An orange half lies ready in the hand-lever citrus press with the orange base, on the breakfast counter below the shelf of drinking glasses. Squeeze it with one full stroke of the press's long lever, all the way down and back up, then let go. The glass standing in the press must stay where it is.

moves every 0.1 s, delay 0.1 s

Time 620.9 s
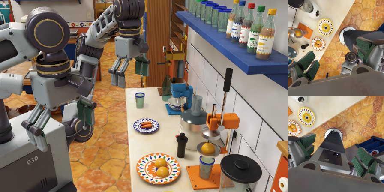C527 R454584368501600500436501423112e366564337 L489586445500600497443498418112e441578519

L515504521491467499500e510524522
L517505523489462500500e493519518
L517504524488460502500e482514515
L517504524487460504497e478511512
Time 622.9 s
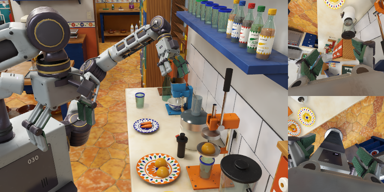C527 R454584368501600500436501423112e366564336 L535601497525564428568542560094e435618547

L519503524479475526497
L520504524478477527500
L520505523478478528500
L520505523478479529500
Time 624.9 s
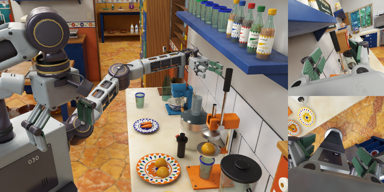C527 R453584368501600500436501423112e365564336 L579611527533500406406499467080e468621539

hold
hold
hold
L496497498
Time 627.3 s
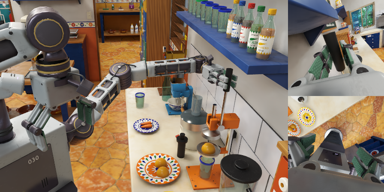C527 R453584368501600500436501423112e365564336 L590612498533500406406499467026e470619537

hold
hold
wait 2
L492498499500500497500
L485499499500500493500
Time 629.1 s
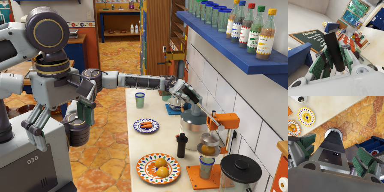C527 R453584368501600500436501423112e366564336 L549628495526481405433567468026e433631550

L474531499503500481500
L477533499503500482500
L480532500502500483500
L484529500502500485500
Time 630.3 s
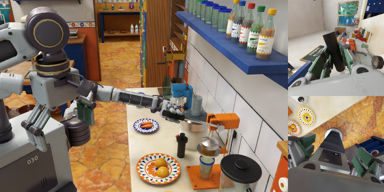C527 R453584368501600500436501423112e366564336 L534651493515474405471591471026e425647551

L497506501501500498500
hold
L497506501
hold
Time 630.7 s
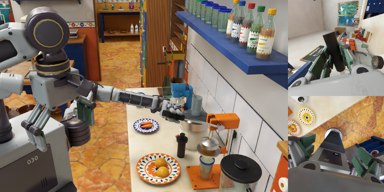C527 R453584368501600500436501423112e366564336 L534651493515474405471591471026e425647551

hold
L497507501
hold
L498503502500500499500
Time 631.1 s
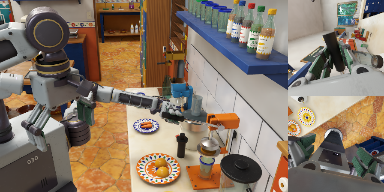C527 R453584368501600500436501423112e366564336 L533653493515475404474592472026e425648551

L497506501500500498500
L495514501501500494500
L494522501501500490500
L494526501501500488500
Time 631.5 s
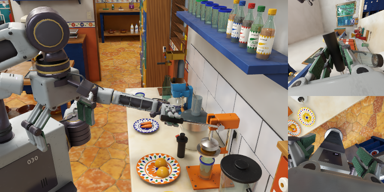C527 R453584368501600500436501423112e366564336 L532657493513474404481594472026e425650551

L495527501501500488500
L496525501501500489500
L497522501501500490500
L498517501501499493500
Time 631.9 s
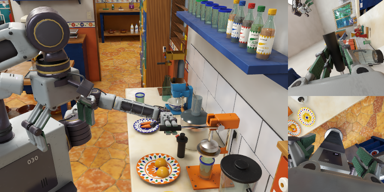C527 R454584368501600500436501423112e366564336 L531668493507474404499596474026e428656551

L499512501500499495500
L499509501500500497500
L499506501500500498500
L499505501500500499500e501506499
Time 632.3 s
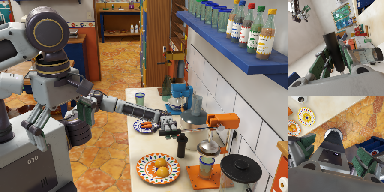C527 R453584368501600500436501423112e366564336 L531673493505474404508596474026e430659550

L499504501500500499500
L499503501
L499502501500499500500
L499503501500499500500
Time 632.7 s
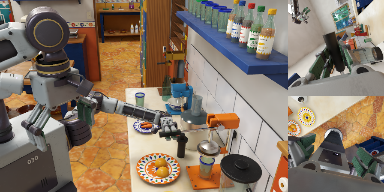C527 R453584368501600500436501423112e366564336 L531675493505474404510596474026e431661550

L499503501500499500500
L499503501500499499500
L499504501
L499505501500499499500
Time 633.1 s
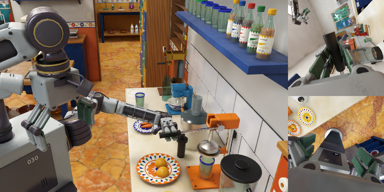C527 R453584368501600500436501423112e366564336 L531675493504474404511596474026e431662550

L499506501500499498500
L499506501
hold
hold
L498498501500500502500
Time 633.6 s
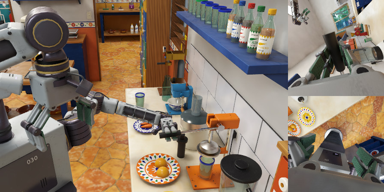C527 R453584368501600500436501423112e366564336 L531675493504474404512596474026e431662550

L498489501500500506500
L498477501499500512500
L499468501499500516500
L502464502498500518500e492480502
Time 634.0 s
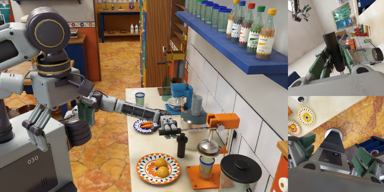C527 R454584368501600500436501423112e366564336 L531668493508474404500596474026e428656551

L504462502498500519500e493482501
L507463502498500519500
L510463503498500519500
L513464503498500519500
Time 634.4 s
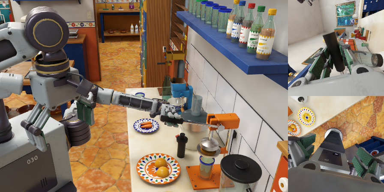C527 R453584368501600500436501423112e366564336 L533654493514475404476593472026e425649551

L515465504498500519500
L518467504497500518500
L520468504497500518500
L523469504497500519500
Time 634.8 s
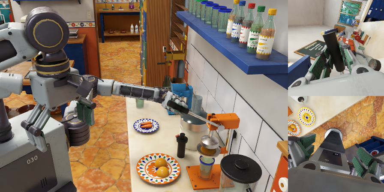C527 R453584368501600500436501423112e366564336 L540639494520478405451582471026e427638551

L525470505497500519500
L526473505498499518500
L528475505498499518500
L530477505498499518500e525486495
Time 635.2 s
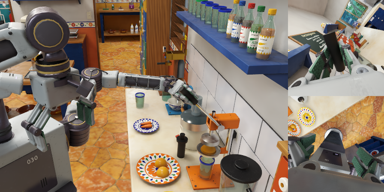C527 R454584368501600500436501423112e366564336 L551626495526483405429564470026e434629550

L531479505497499518500e527487494
L533482505497499518500e529489493
L534483505498499519500e531490492
L535486505498499518500e533491490
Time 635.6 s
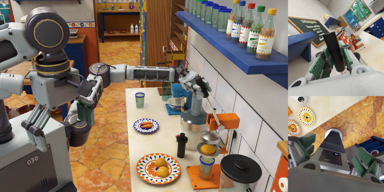C527 R453584368501600500436501423112e366564336 L567616496530490405413537469026e450621546

L534489505498498517500e534493489
L531492504498498516500
L528494504498498514500
L522496503498498511500
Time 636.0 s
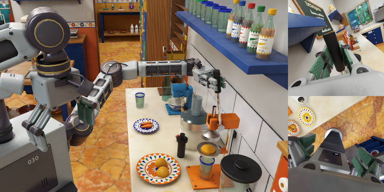C527 R454584368501600500436501423112e365564336 L580613497531496405406515469026e461618541

L517497502499498508500
L510498502499498505500
L505498501499498503500
L502498501
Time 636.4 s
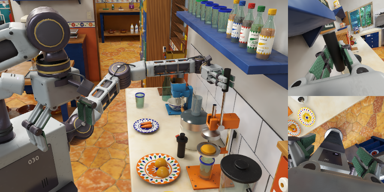C527 R454584368501600500436501423112e365564336 L589612498532500405405501468026e470619538

hold
hold
R498499500
L498498500500499500540
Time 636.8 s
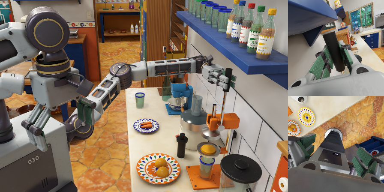C527 R453584368501600500436501423112e365564336 L590612498532500405405500468026e471619537

L498498501500499500540
L497498502500499499540
L496497502500499499535
L495497504
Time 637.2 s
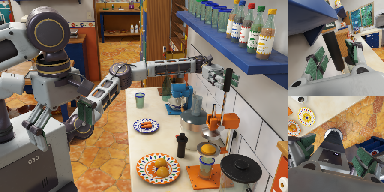C527 R454584368501600500436501423112e365564336 L590612499533500405405500467074e470619537

L493498513
L489499523
L485499533
L483498540
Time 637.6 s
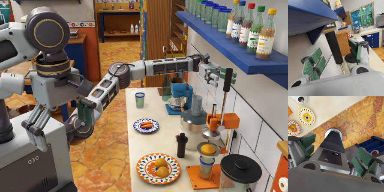C527 R454584368501600500436501423112e365564336 L586613509533500406406500467080e468619539

L481498544
L481499544
L483498537
L487498527
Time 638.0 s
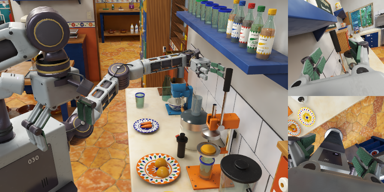C527 R453584369501600500436501423112e365564336 L580612528533500406406500467080e468621539

L492499513
L496499502
hold
hold
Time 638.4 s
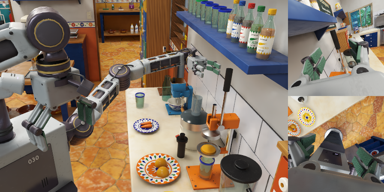C527 R454584368501600500436501423112e365564336 L578612531533500406406500467080e469622539

hold
hold
hold
hold
hold
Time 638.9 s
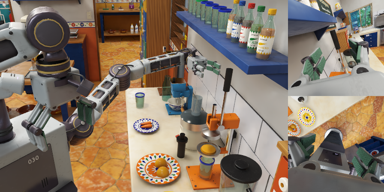C527 R454584368501600500436501423112e365564336 L578612531533500406406500467080e469622539

L498498499
hold
hold
hold
hold
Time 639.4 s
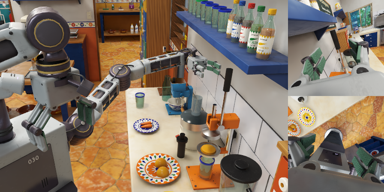C527 R454584368501600500436501423112e365564336 L578612531533500406406500467080e469622539

hold
hold
hold
hold
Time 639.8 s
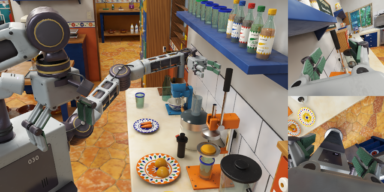C527 R454584368501600500436501423112e365564336 L578612531533500406406500467080e469622539

done
